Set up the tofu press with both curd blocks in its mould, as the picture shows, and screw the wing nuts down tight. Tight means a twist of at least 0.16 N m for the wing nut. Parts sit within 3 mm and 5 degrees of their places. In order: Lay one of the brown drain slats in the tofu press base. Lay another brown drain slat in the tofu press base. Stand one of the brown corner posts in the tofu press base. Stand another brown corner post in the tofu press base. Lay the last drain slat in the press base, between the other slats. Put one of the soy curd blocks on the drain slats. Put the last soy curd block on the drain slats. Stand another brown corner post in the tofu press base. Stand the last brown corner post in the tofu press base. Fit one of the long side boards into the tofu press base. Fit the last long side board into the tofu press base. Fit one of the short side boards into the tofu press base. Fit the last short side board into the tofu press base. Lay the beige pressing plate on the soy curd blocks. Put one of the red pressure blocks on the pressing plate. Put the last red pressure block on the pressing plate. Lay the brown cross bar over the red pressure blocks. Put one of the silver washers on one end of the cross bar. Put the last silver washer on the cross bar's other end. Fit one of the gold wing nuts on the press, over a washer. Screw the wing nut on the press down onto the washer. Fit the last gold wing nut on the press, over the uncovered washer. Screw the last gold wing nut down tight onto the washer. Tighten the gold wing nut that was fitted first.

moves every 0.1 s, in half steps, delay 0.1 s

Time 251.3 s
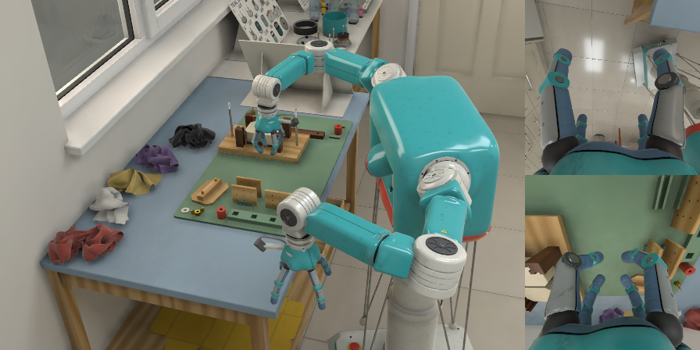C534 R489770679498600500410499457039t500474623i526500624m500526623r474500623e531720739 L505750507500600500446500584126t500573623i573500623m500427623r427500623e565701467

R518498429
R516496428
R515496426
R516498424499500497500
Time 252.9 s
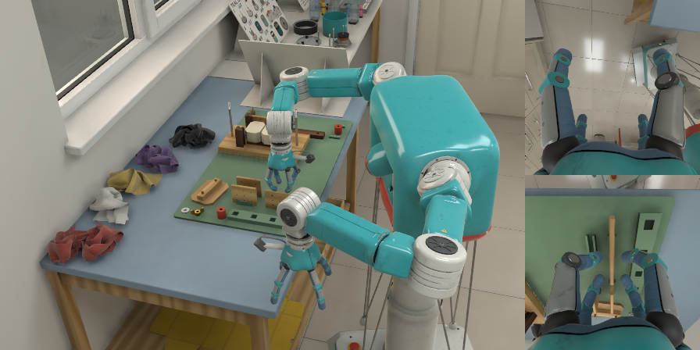C534 R498778642500600500410500456039t500474623i526500624m500526623r474500623e513730713 L505750507500600500446500584126t500573623i573500623m500427623r427500623e565701467

R503504499
R503504499
R502502501
R502502501
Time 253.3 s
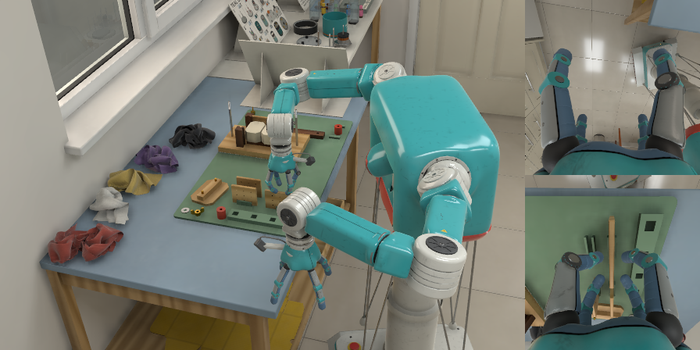C534 R498780642500600500410500456039t500474623i526500624m500526623r474500623e513731713 L505750507500600500446500584126t500573623i573500623m500427623r427500623e565701467

hold
R502500501
hold
hold
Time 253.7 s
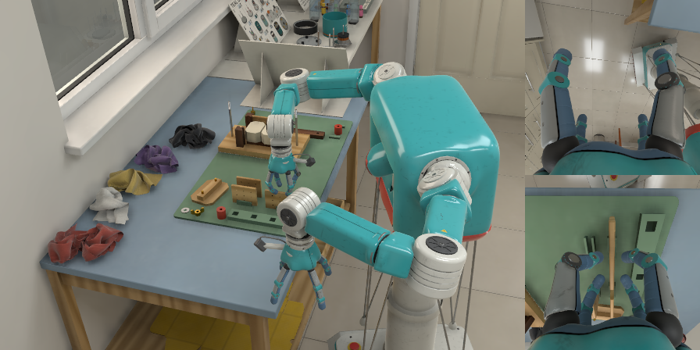C534 R498780642500600500410500456039t500474623i526500624m500526623r474500623e513731713 L505750507500600500446500584126t500573623i573500623m500427623r427500623e565701467

hold
Rt500502500i497500499m500498500r501500500
R501500498t500507497i489500496m500491497r509500497
R500502500t500502500i497500499m500498500r502500500
R502502501t500507498i490500497m500490497r509500497
R502502501t500499502i503500502m500501502r498500502
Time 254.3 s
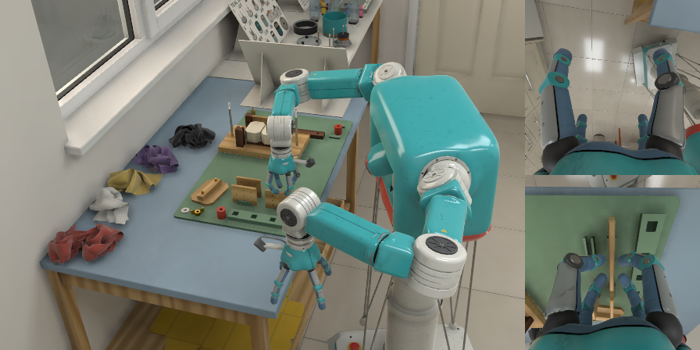C534 R498781642500600500410500456029t500479622i519500621m500521622r479500621e513732713 L505750507500600500446500584126t500573623i573500623m500427623r427500623e565701467

R502506501t500503499i495500499m500495499r505500499
R501508498t500497501i505500502m500504502r496500502
R501506498
R500506500
